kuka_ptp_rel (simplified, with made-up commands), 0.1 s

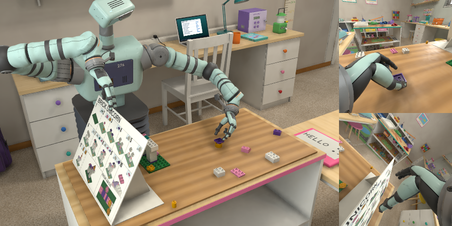R joints 120 73 -77 116 -127 97 -137, 515 -152 332, 3 0 -100, 100 0 3, 81, tips 13 -10 103, 18 89 104, 3 89 105. L joints 19 67 -12 99 113 -46 29, 523 311 60, -1 -72 -70, -100 1 0, 26, tips 13 -13 105, 13 -66 105, 5 -37 63. Torso joints 173. Base. Camera 1528 -441 797, -80 41 -45, 47 88 -4

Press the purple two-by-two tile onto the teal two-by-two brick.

L: PTP_REL {A1 -0.22, A2 -2.25, A3 1.22, A4 -2.26, A5 4.34, A6 -1.84, A7 -2.59}
L: GRIP(28.4)
